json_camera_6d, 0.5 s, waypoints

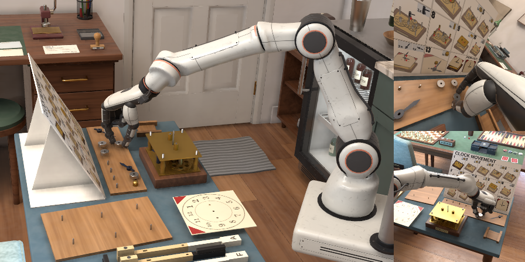R -235 27 1883, -9 88 46, -91 -26 31, 8, tips 21 45 177, 22 87 178, 9 62 92, -14 58 81, -31 59 74. Base. Camera 913, 7 -89 -45
{"arm": {"position": [-0.235, 0.027, 1.883], "rotation": [-0.395, 0.391, -0.832, -0.914, -0.258, 0.313], "gripper": 0.008, "thumb": [0.021, 0.045, 0.177], "index": [0.022, 0.087, 0.178], "middle": [0.009, 0.062, 0.092], "ring": [-0.014, 0.058, 0.081], "little": [-0.031, 0.059, 0.074]}, "base": [0.000, 0.000, 0.000]}

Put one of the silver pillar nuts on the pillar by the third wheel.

{"arm": {"position": [-0.234, 0.014, 1.876], "rotation": [-0.395, 0.391, -0.831, -0.914, -0.259, 0.313], "gripper": 0.000, "thumb": [0.022, 0.050, 0.176], "index": [0.023, 0.083, 0.177], "middle": [0.009, 0.063, 0.093], "ring": [-0.014, 0.060, 0.083], "little": [-0.030, 0.058, 0.075]}, "base": [0.000, 0.000, 0.000]}
